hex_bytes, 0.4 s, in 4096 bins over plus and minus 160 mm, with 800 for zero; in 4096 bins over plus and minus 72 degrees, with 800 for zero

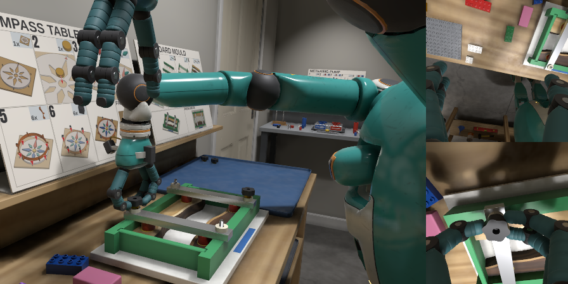R -148 274 674, 0 100 0, 47 0 88, 22, tips 0 -22 130, 12 16 131, -12 17 131. L -93 19 393, 0 100 0, 20 0 98, 126, tips 0 75 145, 12 -74 147, -12 -74 147. Base. Camera 1218, 1 19 98, 100 -5 0

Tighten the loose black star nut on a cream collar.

800800800800800800C7480077D82180086E819800899834800800800800800800000800800800800800800800800800800800800
